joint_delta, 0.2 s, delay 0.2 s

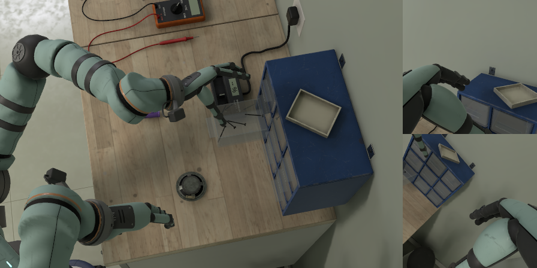R joints 168 35 -94 53 -108 126 -172, 440 14 484, 0 0 -100, 100 0 0, 81, tips 13 -10 103, 18 89 104, 3 89 105. L joints 131 75 -79 91 89 -87 139, 655 240 402, 68 -38 -62, -60 -78 -19, 81, tips 13 11 103, 18 -89 104, 4 -90 105. Torso joints 155. Camera 501 -209 1427, 7 35 -93, 98 -19 0

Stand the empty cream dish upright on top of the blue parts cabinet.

done
